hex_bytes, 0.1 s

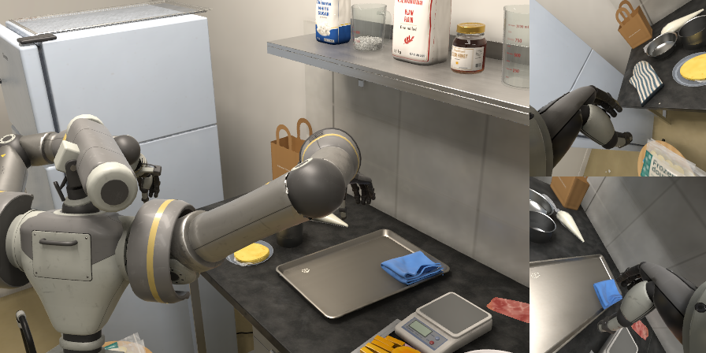R 170 635 1230, 8 100 -3, 57 -2 82, 70, tips 12 -2 105, 18 81 106, 4 80 106, -10 81 102, -23 81 89. L -337 661 1391, -7 100 4, -21 3 -98, 37, tips 12 -15 104, 18 -64 105, 3 -64 105, -11 -65 103, -23 -66 92. Camera 886, -2 41 91, 100 5 0

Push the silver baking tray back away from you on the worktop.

done
